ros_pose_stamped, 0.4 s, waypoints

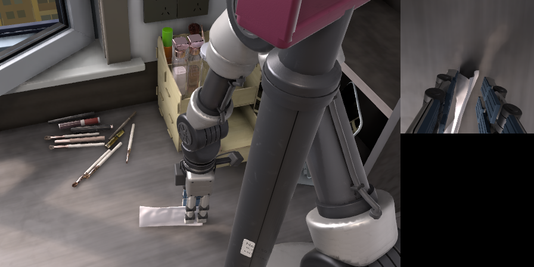R 217 302 54, 0 0 -100, -85 -52 0, 32. Camera -296 117 845, 66 24 -71, 41 -91 7
pose: {position: {x: 0.2170, y: 0.3024, z: 0.0538}, orientation: {x: 0.873, y: -0.488, z: 0.000, w: 0.000}}
gripper: {position: 0.0321}

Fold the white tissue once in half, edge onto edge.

pose: {position: {x: 0.2185, y: 0.3043, z: 0.0527}, orientation: {x: 0.849, y: -0.528, z: 0.000, w: 0.000}}
